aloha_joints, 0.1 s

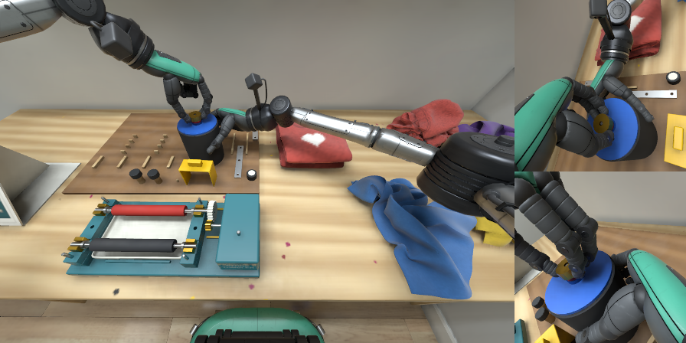R joints 92 23 -87 77 133 -30 12, 576 147 76, -44 77 -45, 87 50 0, 95, tips 15 -11 123, 21 100 126, 4 99 126, -12 97 122, -28 94 107. L joints 123 56 -96 100 108 -61 -12, 569 150 148, 0 1 -100, -58 81 1, 23, tips 16 -28 124, 23 -66 125, 6 -66 125, -10 -40 60, -21 -40 54. Torso joints 141. Base. Head 0 34. Camera 201 1 372, 65 0 -76, 0 -100 0
[2.143, 0.971, -1.674, 1.737, 1.880, -1.066, -0.207, 0.24, 0.016, -0.028, 0.124, 0.023, -0.066, 0.125, 0.006, -0.066, 0.125, -0.010, -0.040, 0.060, -0.021, -0.040, 0.054, 1.611, 0.400, -1.519, 1.336, 2.330, -0.523, 0.216, 0.99, 0.015, -0.011, 0.123, 0.021, 0.100, 0.126, 0.004, 0.099, 0.126, -0.012, 0.097, 0.122, -0.028, 0.094, 0.107, 0.141, 0.000, 0.000, 0.000, 0.001, 0.600]

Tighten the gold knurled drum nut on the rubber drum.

[2.018, 0.858, -1.546, 1.485, 2.149, -1.293, -0.837, 0.08, 0.015, -0.043, 0.120, 0.023, -0.062, 0.124, 0.006, -0.059, 0.123, -0.010, -0.041, 0.057, -0.021, -0.040, 0.053, 1.610, 0.399, -1.519, 1.336, 2.330, -0.523, 0.214, 0.83, 0.013, 0.028, 0.124, 0.021, 0.072, 0.128, 0.004, 0.076, 0.124, -0.012, 0.090, 0.123, -0.028, 0.094, 0.107, 0.141, 0.000, 0.000, 0.000, 0.001, 0.600]
